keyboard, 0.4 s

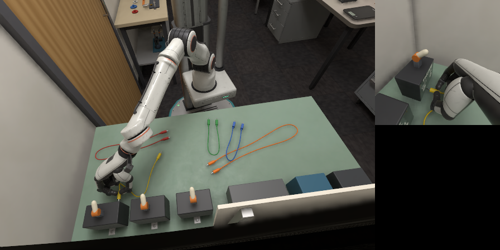R -337 711 173, 3 90 -44, -100 0 -8, 0, tips 24 51 155, 26 78 157, 9 63 92, -14 60 82, -31 58 74. Base. Camera 748, -8 82 56, 100 9 0

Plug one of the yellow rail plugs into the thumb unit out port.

> d1 f2 s7
